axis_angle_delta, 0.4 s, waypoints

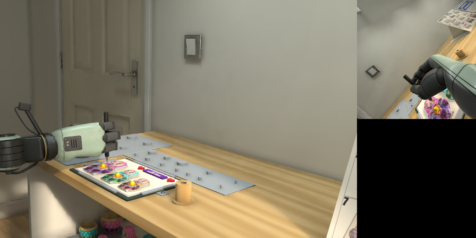R 381 -424 921, 97 23 -8, 24 -96 13, 5, tips 20 43 148, 28 68 149, 6 67 150, -16 63 145. Camera -414 -1090 1140, 86 48 -18, 49 -87 3

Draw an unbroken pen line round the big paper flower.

position: 0.0 -0.1 -0.8; rotation: 0.20 0.23 -0.95 0.2; gripper: 0.0; thumb: 0.2 2.8 -1.1; index: -0.1 -1.7 -0.7; middle: 0.0 -0.9 -0.4; ring: 0.0 -0.2 -0.1
